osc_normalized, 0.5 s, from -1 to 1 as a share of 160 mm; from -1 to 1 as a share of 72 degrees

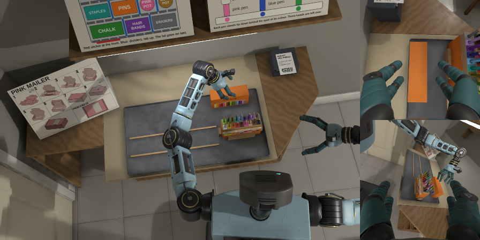R 357 -182 318, 15 88 -45, 87 10 49, 112, tips 19 -66 131, 19 66 131, -19 66 131, -19 -66 131. L 634 108 159, 8 -47 -88, -98 -18 0, 69, tips 19 43 131, 19 -43 131, -19 -42 131, -19 42 131. Base. Camera -169 115 1729, 38 12 -92, 6 -99 -10

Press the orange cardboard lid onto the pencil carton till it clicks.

[0.000, 0.000, 0.000, 0.000, 0.000, 0.000, -1.00, 0.000, 0.000, 0.000, 0.000, 0.000, 0.000, 0.000, 0.000, 0.000, 0.000, 0.000, 0.000, 0.016, 0.003, -0.062, 0.013, 0.003, -0.005, -0.24, 0.000, 0.000, 0.000, 0.000, 0.000, 0.000, 0.000, 0.000, 0.000, 0.000, 0.000, 0.000, 0.000, 0.000, 0.000]
